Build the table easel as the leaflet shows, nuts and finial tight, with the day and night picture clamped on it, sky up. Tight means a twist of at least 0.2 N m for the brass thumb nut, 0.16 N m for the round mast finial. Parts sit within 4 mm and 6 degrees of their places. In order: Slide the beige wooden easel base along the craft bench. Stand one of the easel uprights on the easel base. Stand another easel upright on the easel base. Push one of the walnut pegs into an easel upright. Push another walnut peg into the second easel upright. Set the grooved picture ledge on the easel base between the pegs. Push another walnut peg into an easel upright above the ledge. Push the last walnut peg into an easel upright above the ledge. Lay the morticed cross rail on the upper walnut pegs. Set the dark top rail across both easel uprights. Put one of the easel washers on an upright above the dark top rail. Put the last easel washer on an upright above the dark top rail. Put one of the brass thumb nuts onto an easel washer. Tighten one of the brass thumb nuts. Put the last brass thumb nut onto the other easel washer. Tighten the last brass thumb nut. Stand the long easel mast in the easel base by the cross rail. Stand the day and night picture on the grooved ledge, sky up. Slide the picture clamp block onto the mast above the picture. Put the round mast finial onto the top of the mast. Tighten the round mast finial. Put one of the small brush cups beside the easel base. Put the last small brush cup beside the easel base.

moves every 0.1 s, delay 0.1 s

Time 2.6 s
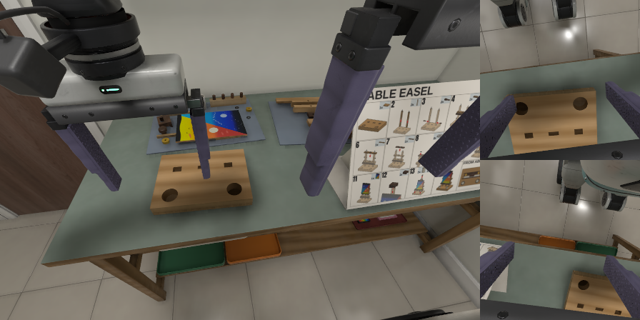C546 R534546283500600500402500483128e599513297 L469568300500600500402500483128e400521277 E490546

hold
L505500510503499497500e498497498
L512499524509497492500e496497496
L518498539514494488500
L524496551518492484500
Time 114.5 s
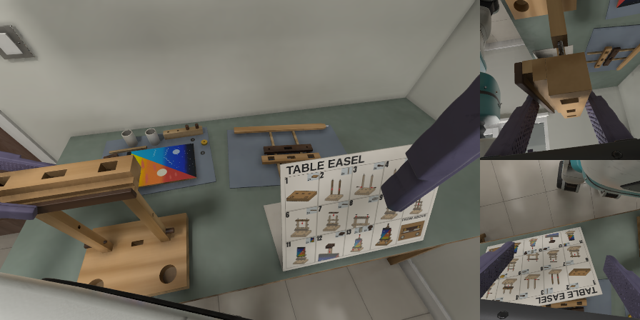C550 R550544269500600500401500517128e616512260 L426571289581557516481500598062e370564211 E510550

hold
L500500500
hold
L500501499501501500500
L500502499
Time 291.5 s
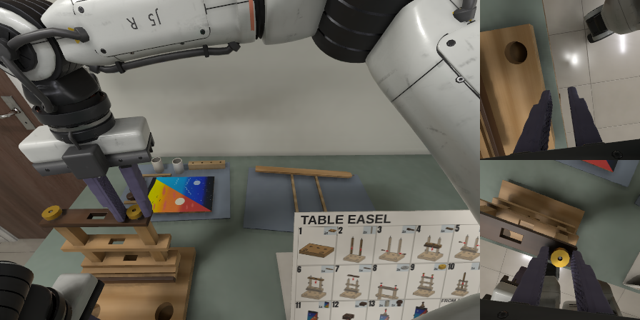C540 R453581304500600500595500533032e528506306 L439628264500600500501500400024e373541234 E480540

R500500500500446500500
R500500500500445500500
R500500500500445500500
R500500500500445500500
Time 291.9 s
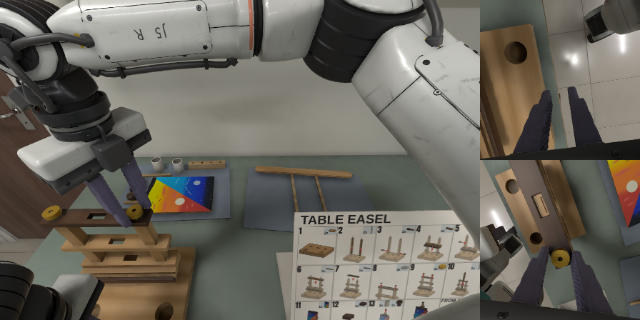C540 R453581304500600500539500592032e527512310 L439628264500600500501500400024e373541234 E480540

R500501500500445500500
R500501500500445500500e500507503
R500500500500446500500
R500500500500446500500
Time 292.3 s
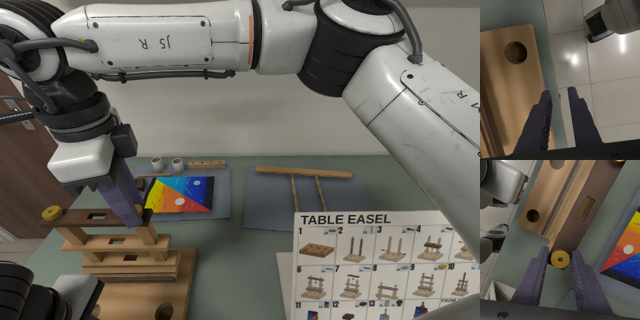C540 R453582304500600500458500591032e527516311 L439628264500600500500500400024e373541234 E480540

R500500500500445500500
R501500500500445500500
R500500500500445500500
R500500500500445499500
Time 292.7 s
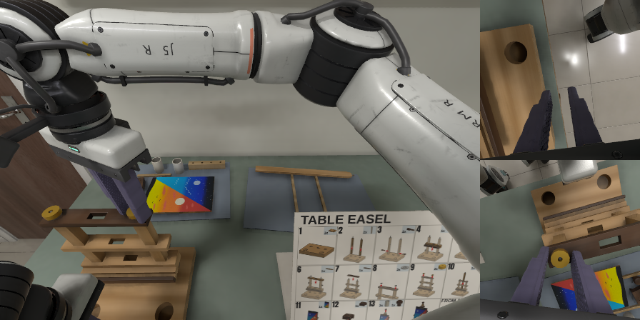C540 R453581304500600500405500530032e527520313 L439628264500600500500500400024e373541234 E480540

R500500500500445499500
R500500500500445500500
R500500500500446500500
R500500500500446500500
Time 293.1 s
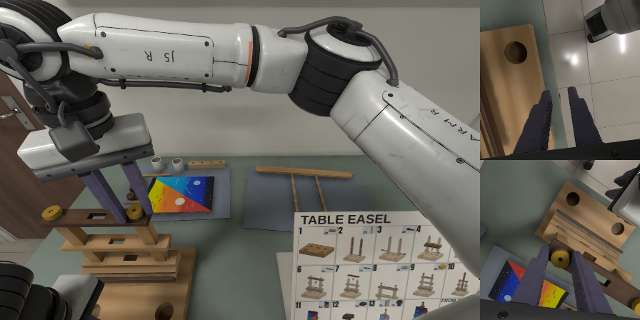C540 R453582304500600500414500449032e527524314 L439628264500600500500500400024e373541234 E480540

R500501500500449500488e500504501
R500500500500468500500
R500500500501489500500
hold
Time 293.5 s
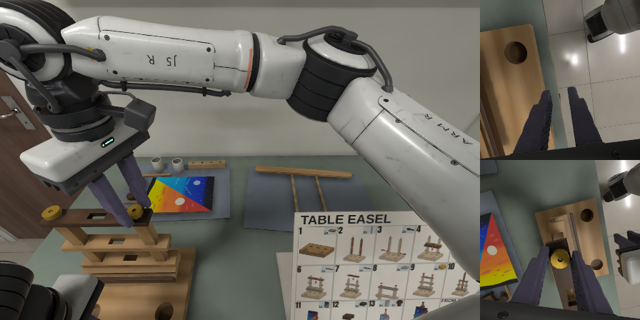C540 R453582304500600500466500406032e526526314 L439628264500600500500500400024e373541234 E480540

R500500500500500500500
hold
hold
hold
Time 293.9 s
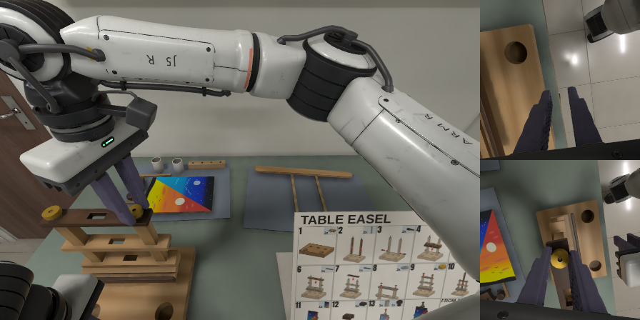C540 R453581304500600500467500406025e526526314 L439628264500600500500500400024e373541234 E480540

R500500500500523500500
R500500500500547500500
R500500500500555500500
R500500500500555500500
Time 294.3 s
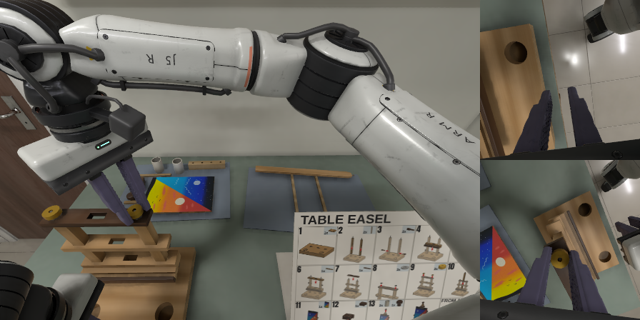C540 R453582304500600500437500422025e527525314 L439628264500600500500500400024e373541234 E480540

R500500500500555500500
R500500500500555500500e501490497
R500500499500554500500
R501500499499554500500
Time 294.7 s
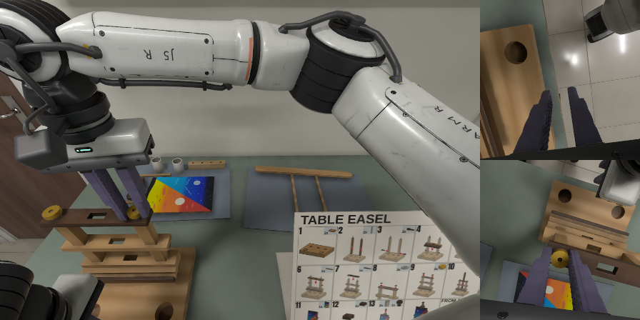C540 R453581304500600501400500495025e527522313 L439628264500600500500500400024e373541234 E480540

R500500500499555500500
R500500500500555500500
R500500500500555500500
R500500500500555500500e501489496
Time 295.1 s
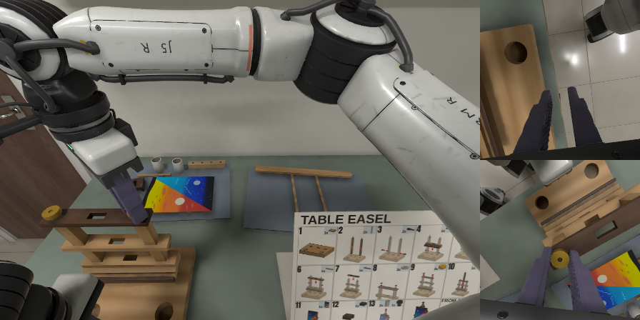C540 R453581304500600500429500570025e527518312 L439628264500600500500500400024e373541234 E480540

R500500500500555500500
R500500500500555500500
R500500500500555500500
R500500500500555500500
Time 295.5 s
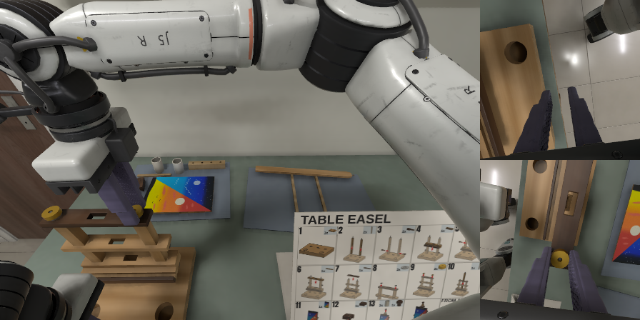C540 R453582304500600500505500600025e527514311 L439628264500600500500500400024e373541234 E480540

R500500500500555500500e500487493
R500500500500555500500
R500500500500555500500
R500500500500554500500
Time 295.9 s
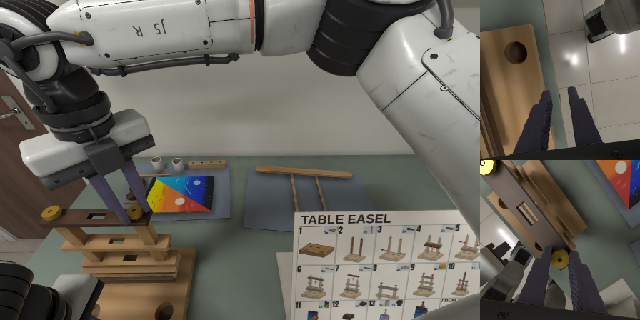C540 R453581304500600500578500563024e528509308 L439628264500600500501500400024e373541234 E480540

R500500500500554500500
R500500500500555500500
R500500500500555500500e497485488
R500500500500555500500
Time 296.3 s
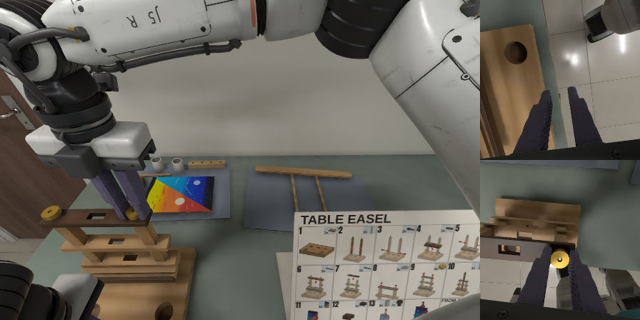C540 R453582304499600500599501485024e528504305 L439628264500600500500500400024e373541234 E480540

R500500500500555500500
R500500500500551500514
R500500501499532500508
hold
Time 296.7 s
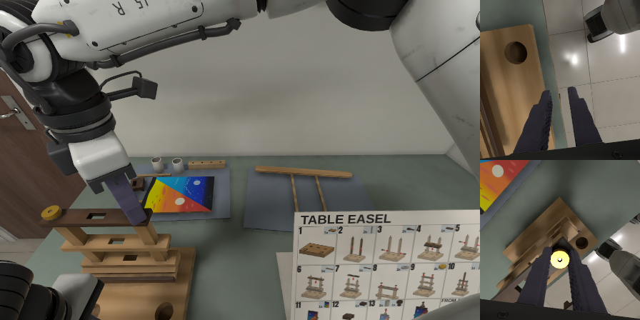C540 R453582304499600501557501418024e526497299 L439628264500600500500500400024e373541234 E480540

hold
hold
hold
R500500499500477500500
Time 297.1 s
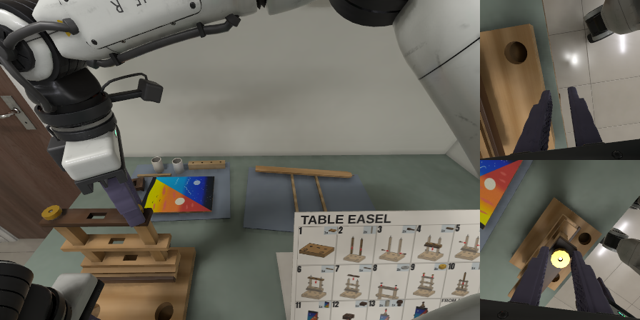C540 R453582304499600500549500413032e526497299 L439628264500600500500500400024e373541234 E480540

R500500499500454500500
R500500500501446500500
R500500501501445500500
R500501500500445500500
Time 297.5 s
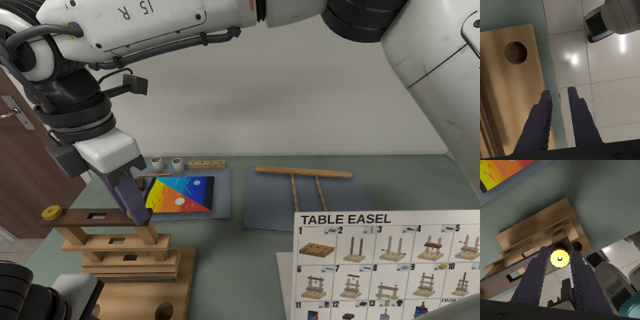C540 R453581304499600500587501451032e527501302 L439628264500600500500500400024e373541234 E480540

R500500500500445500500
R500500500500445500500
R500500499500446500500
R500500500500446500500e500509505
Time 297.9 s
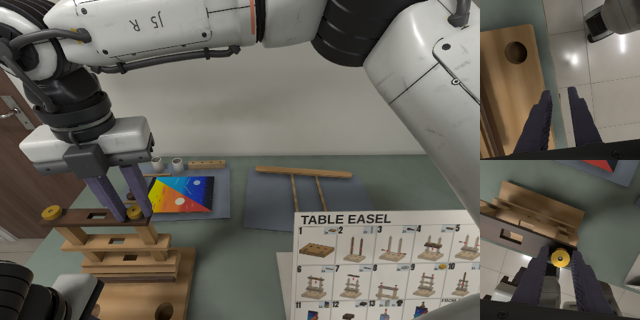C540 R453582304500600500595500532032e528507307 L439628264500600500500500400024e373541234 E480540

R500500500500445500500
R500500500500445500500
R500500500500445500500
R500500500500445500500
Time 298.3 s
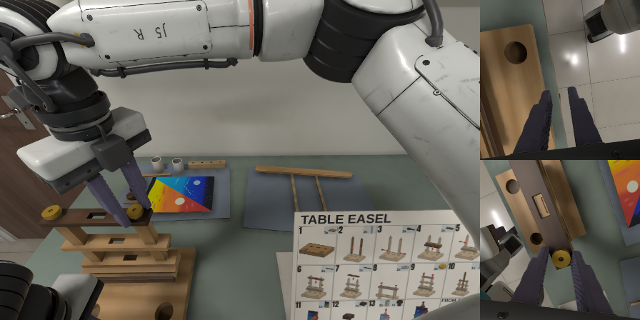C540 R453581304500600499540500592032e527512310 L439628264500600500500500400024e373541234 E480540

R501501500500445500500
R500501501500446500500
R500500500500446500500
R500500500500445500500e499506502
